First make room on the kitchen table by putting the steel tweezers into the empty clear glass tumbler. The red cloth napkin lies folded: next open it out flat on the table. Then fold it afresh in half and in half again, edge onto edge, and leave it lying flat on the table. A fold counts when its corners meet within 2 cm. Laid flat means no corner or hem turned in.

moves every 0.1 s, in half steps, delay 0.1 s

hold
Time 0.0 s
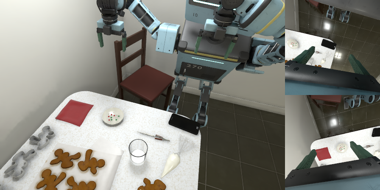C545 R467601436500600500595500469110e481562510 L575588402500600499596500470110e643563384

hold
R500500500
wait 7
R500500500500500500460 L502502499501498502460
R500500500500500500460 L503512493506490505460
R500500500500500500460 L507526485513480508460
R502500499500500500460 L511540478521468512463
R500500500500500500460 L512548472524460517500
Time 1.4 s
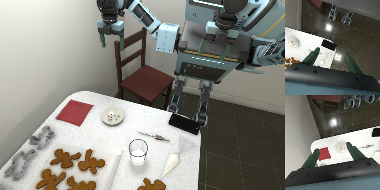C545 R467601436500600500595500469073e481562511 L576592400495600506598506481066e649568379

L513554466528456519500
R500500500 L513558466531454522500
L513558464532452521500e586564469
L512556462532452521500e585562479
L512556462531450520500
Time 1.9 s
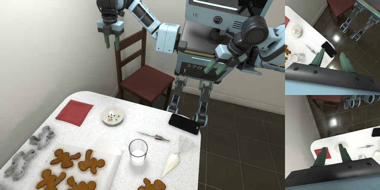C545 R467601436500600500595500469040e480562511 L579607391469592525593524527051e670585370

L514558461529450521500
L513558459531452522500
L513556459531454522500
L512552462528456519500
L512546465524460517500
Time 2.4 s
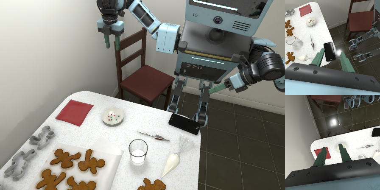C545 R467601436500600500595500469040e480562511 L583622381439574528565526572051e692603371

L509536471519468513500
L508526480514476510500e535518515
L504514488509488506500
hold
hold
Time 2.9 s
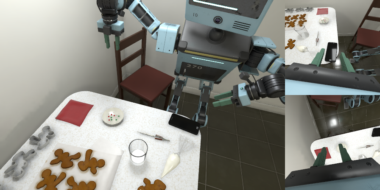C545 R467601436500600500595500469040e480562511 L585630376427564523545519587051e700609374

hold
E499502
E489519
E474547
E458575
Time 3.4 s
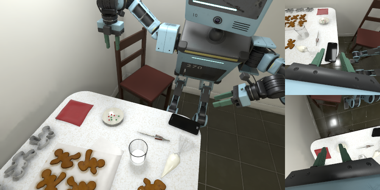C545 R467601436500600500595500469040e480562511 L585630376427564523545520587051e700609374

E451588
E456578
E471551
hold
hold
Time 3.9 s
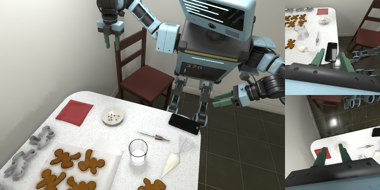C545 R467601436500600500595500469040e480562511 L585629376427564523545520587051e700609374

hold
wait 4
R499500502
R496502505498500499500
R493506508498500496500
R491510511498500493500
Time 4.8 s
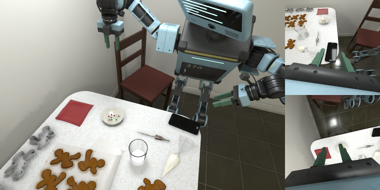C545 R467601437500600499595499469040e480564512 L585629376427564523545520587051e700609374

R490514515497500492500
R488518516495498490500
R487522518494496489500e488532524
R487528518493496486500
R488532516492496485500
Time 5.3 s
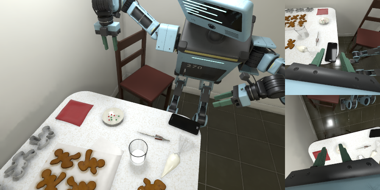C545 R463606441510599495595489471040e476572517 L585629376427564523545520587051e700608374

R491536513492492485500
R494540510492490482500e477558514
R499544504490488481500e474564506
R503548497490484481500e473566501
R509548489490482481500e472568492
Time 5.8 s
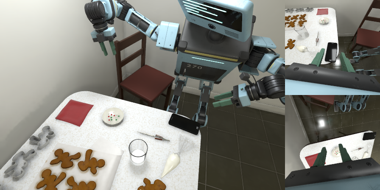C545 R461617444527596488594471481040e470588520 L585630376427564523545520587051e700609374

R514548481490478481500e473568485
R519548472490474484500e472566474
R525548458489470485500e471564460 L500500500
R531548445488466487500e471566448
R534548429486462488500e472564428
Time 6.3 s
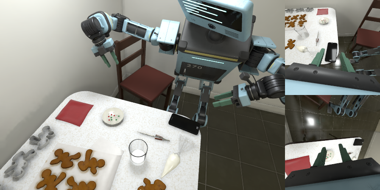C545 R466630436545588488589455508040e462606511 L585630376427564523545520587051e700609374

R536546415484460494500e474558414
R540546408484462500500e479548408
R541542403483462504500e487534405
R541538401482464508500e494526403
R544536400484466510500e501524403
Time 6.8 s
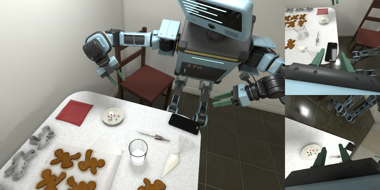C545 R477642412551586493578457545040e458618486 L585630376427564523545520587051e700608374

R548534404482466511500e507518403
R551530407483466514500e512512410
R553526411483468514500e516508414
R555522418485468514500e521504418
R554518425485470514500e524502423
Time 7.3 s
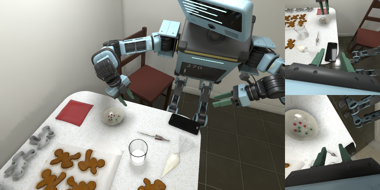C545 R491651387543590495563474573040e462621461 L585630376427564523545520587051e700609374

R554514431485472514500e526500430
R552510437487472515500e528494434
R548510444488474514500e527492441
R543506453490478512500e525494453
R540504460490482512500e524492457
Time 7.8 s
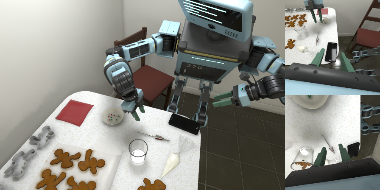C545 R505654369532595495543490590040e470620443 L585630376427564523545520587051e700609374

R534502466491484511500e520492467
R528504474493486508500e519494469
R520502480495490506500e514494478
R515500486496492505500
R508500494
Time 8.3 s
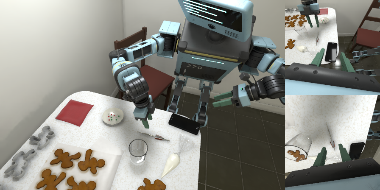C545 R513655362525596493531499595040e474619436 L585630376427564523545520587051e700609374

R503500497
hold
hold
R500504500
R500524500
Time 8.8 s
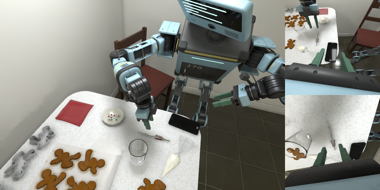C545 R513655361525597492530500595040e475619436 L585630376427564523545520587051e700609374

R500548500
R500570500499500502500
R500580500
R500574500
R500556500
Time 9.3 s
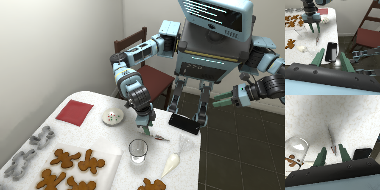C545 R513671361524597492530500595040e475627437 L585630376427564523545520587051e700609374

R500530500
R500510500
hold
R500500500
hold
R500504500e499496502
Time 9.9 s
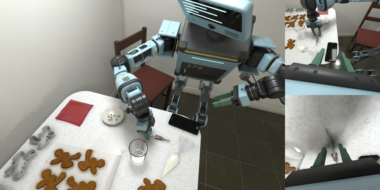C545 R513677361524597492530501595040e475629438 L585630376427564523545520587051e700609374

R500510500e499496502
R500512500
R500512500
R500500500
hold
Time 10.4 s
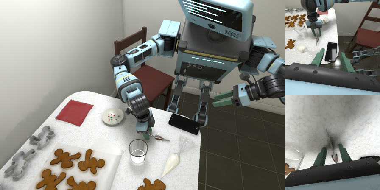C545 R513678361524597492530500595040e475628438 L585630376427564523545520587051e700609374

hold
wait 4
R500498500
hold
hold
hold
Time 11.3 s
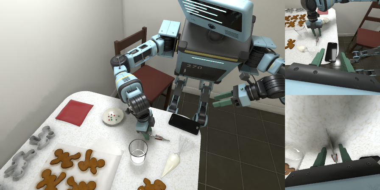C545 R513678361524597492530501595040e475628438 L585630376427564523545520587051e700609374

R500500500500500500460
hold
hold
hold
hold
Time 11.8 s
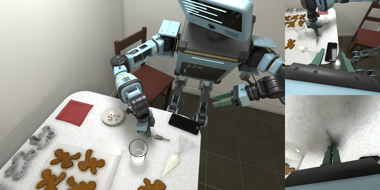C545 R513678361524597492530501595003e475628438 L585630376427564523545520587051e700609374

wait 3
R500474500
R498446499
R497420497502500501500
R495408493502496504500
R484402481504488511500
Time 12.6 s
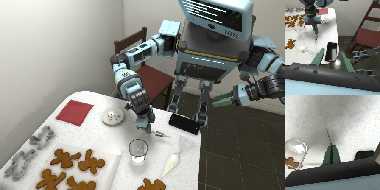C545 R513665361524597492530500595003e475622436 L585630376427564523545520587051e700609374

R474406469506480518500e535434451
R465418454505470528500e550430442
R460430442503462537500e563430439
R460446436502456541500
R463456436499454544500
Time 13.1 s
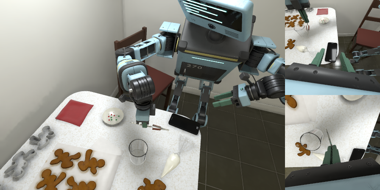C545 R505642349502600499504501600003e489605421 L585630376427564523545520587051e700609374

R468462439495454543500
R471464441490454542500
R478466446488452542500
R483468449483452541500
R488472456480452538500
